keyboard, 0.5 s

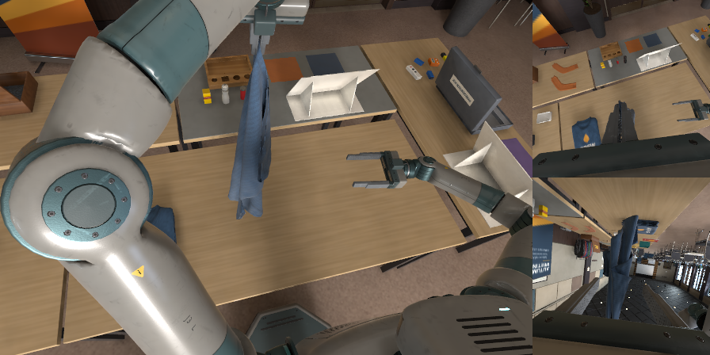R 364 824 516, -100 5 -4, 4 0 -100, 100. L 9 364 514, -3 89 46, 100 0 7, 3. Base. Camera 1253, 6 86 50, 100 -7 0

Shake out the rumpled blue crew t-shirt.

-
